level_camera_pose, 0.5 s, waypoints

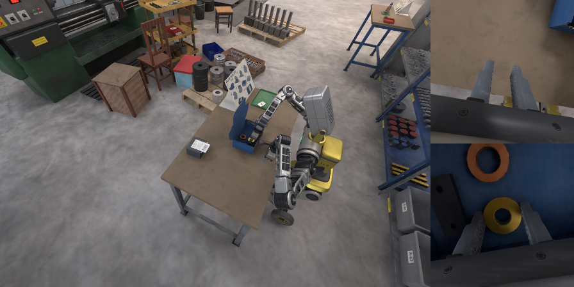R 294 1063 859, -18 98 10, 46 0 89, 49. L 317 917 594, -21 97 11, 46 0 89, 24. Base. Camera 1081, 1 79 61, 100 -2 0
R573766465482598510546500589049 L579729399479597511546500589024 B500500500

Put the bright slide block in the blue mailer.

R573765465482598510547500589060
